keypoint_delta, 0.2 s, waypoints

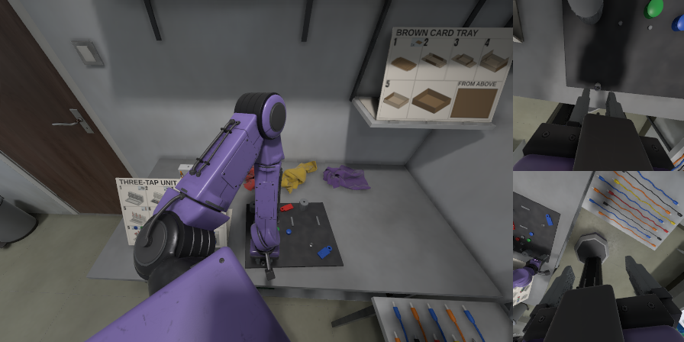R 371 291 -5, 0 100 0, 60 0 -80, 94. L 27 721 249, 0 100 0, 100 0 -5, 32. Base. Head 53 45. Camera 784, 0 71 70, 100 0 0

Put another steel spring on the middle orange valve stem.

R500499500 L498534502 B500500500
